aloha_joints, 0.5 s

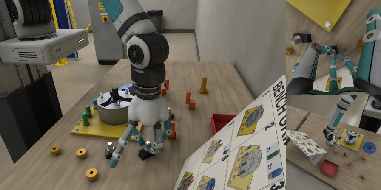R joints 31 47 93 -1 40 -12, 550 -300 35, -1 -1 -100, 95 -31 -1, 25, tips 0 -20 146, 109 -35 132, 12 16 146, -12 17 147, -108 -35 133. Torso joints 755. Base. Camera 626 -696 392, -19 87 -46, 98 20 -4
[0.543, 0.823, 1.624, -0.026, 0.699, -0.205, 0.16, 0.000, -0.020, 0.146, 0.109, -0.035, 0.132, 0.012, 0.016, 0.146, -0.012, 0.017, 0.147, -0.108, -0.035, 0.133, 0.755, 0.000, 0.000, 0.000]

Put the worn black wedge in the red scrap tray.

[0.542, 0.808, 1.627, -0.026, 0.711, -0.204, 0.22, 0.000, -0.026, 0.147, 0.111, -0.036, 0.130, 0.015, 0.021, 0.147, -0.015, 0.021, 0.147, -0.113, -0.036, 0.129, 0.755, 0.000, 0.000, 0.000]
